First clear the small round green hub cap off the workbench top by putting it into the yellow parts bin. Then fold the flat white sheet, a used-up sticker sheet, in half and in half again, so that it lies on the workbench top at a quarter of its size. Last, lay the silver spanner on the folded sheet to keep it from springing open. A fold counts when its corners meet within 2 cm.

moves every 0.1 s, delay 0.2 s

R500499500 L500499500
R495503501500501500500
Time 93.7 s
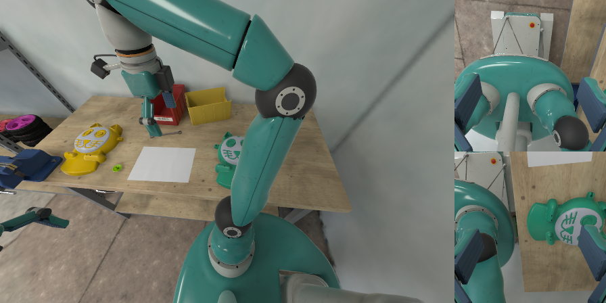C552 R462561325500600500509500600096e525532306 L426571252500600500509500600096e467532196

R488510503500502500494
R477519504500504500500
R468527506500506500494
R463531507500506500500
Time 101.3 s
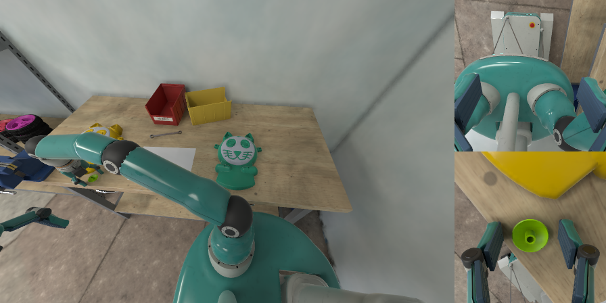C552 R355644328487599510558500582059e433579308 L426571252500600500509500600096e467532196

hold
hold
hold
hold
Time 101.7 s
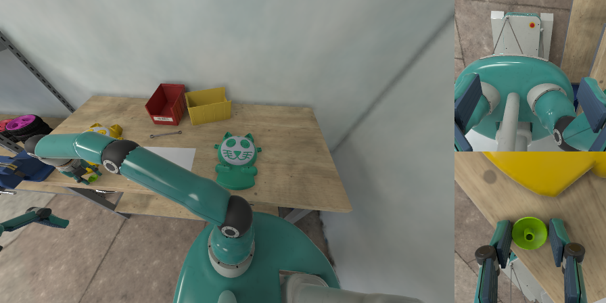C552 R355643328487599509558500582036e433579309 L426571252500600500509500600096e467533196

hold
hold
R504490503501498500500
R509479507502496499500
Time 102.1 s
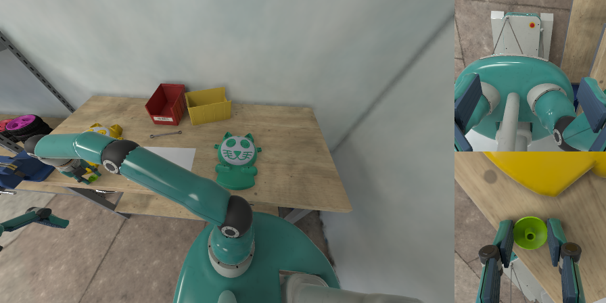C552 R355643328487599509558500582035e433579309 L426571252500600500509500600096e467532196

R517467514503494498500
R525464519504493497500
R533470526505492497500
R539479530505491497500
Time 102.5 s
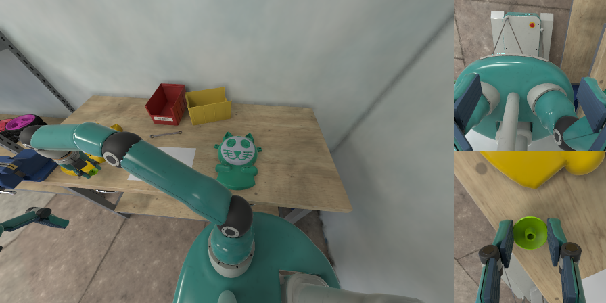C552 R361633332488599512552496585035e437573310 L426571252500600500509500600096e467533196

R541485532505491497500
R541486532505492497500
R541487532504492497500
R541487532504492497500
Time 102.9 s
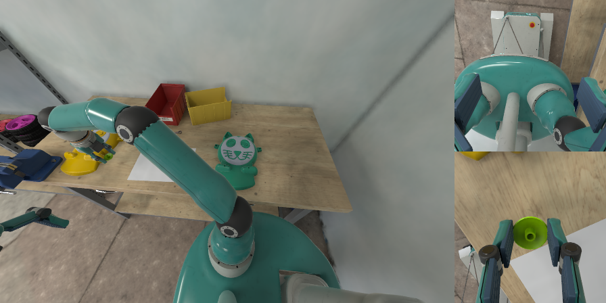C552 R377625345490598518540487591035e450559316 L426571252500600500509500600096e467533196

R541487532505492497500
R541487532505492497500
R541487532505492497500
R541488532505492497500
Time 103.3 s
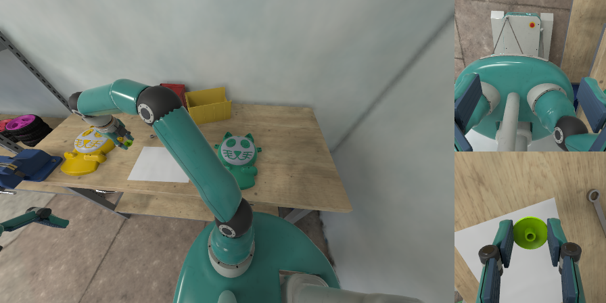C552 R395620360491597524527479594035e464549321 L426571252500600500509500600096e467533196

R540488532505492497500
R540487532504492497500
R541487532504492497500
R541487532505492497500
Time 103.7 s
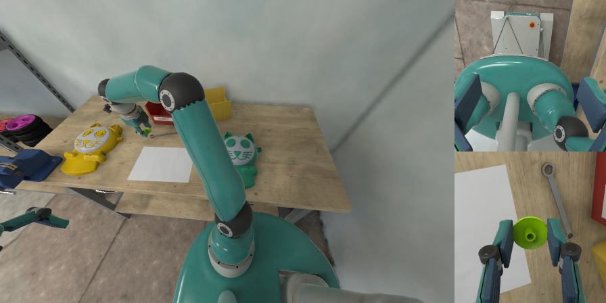C552 R413615374492595530514472595035e477543323 L426571252500600500509500600096e467533196

R541487532505492497500
R540487532505492497500
R540487532505492497500
R541487532505492498500
